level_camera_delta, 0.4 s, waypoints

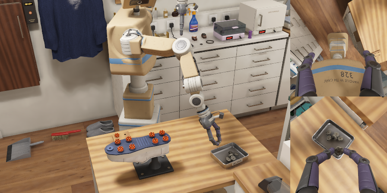R 307 978 1257, 43 87 -23, -47 0 -88, 19, tips 0 -18 146, 0 18 146. L 187 610 1838, 0 100 0, -14 0 -99, 126, tips 0 75 146, 0 -74 147. Base. Camera 1880, -2 50 87, 100 4 0

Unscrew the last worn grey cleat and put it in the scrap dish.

R532560504498502496485t500514495i500480492 L500501500500500500500 B500500500
